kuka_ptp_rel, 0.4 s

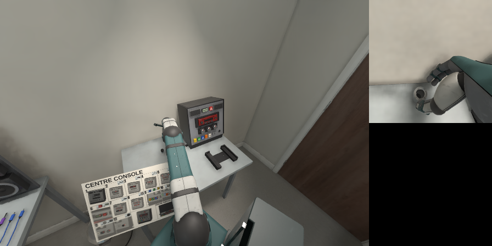R joints 36 68 52 25 28, 695 -433 67, 18 22 -96, 51 -85 -10, 47, tips 15 16 124, 21 78 125, 4 78 125. Torso joints 600. Base. Head -50 36. Camera -3 106 808, 52 -62 -58, -77 -64 0

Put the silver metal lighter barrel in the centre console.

PTP_REL {A1 -0.45, A2 2.70, A3 -2.09, A4 -0.59, A5 0.38}
